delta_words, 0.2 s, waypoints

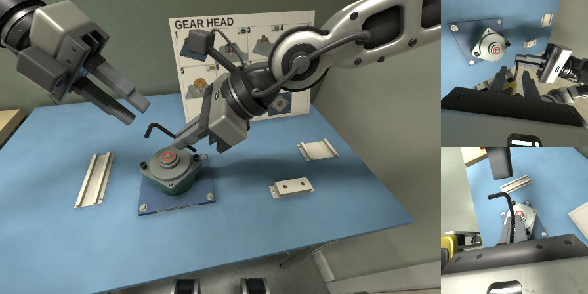R -68 224 215, -74 67 3, 4 0 100, 6. L -134 166 222, 63 77 -10, 76 -64 -11, 34. Base. Camera 390, 0 75 66, 100 0 0

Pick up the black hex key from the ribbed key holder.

R left 7 up 1 near 1 cw 6 tipleft 2 close 6 L up 1 tipaway 0 B500500500
